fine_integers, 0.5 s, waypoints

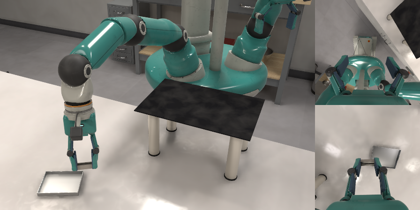R 543 -625 68, 21 -6 -98, -15 -99 3, 35. L 437 -41 299, 0 0 -100, 0 -100 0, 96. Camera 1159 -648 604, -80 28 -53, 33 94 -1
54289,-62512,6777,30663,-2215,3316,3510,43738,-4121,29892,31402,6,-11,9600

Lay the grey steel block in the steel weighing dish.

53427,-66453,5777,29904,-5787,4151,2889,43729,-4127,29886,31406,8,-11,9598
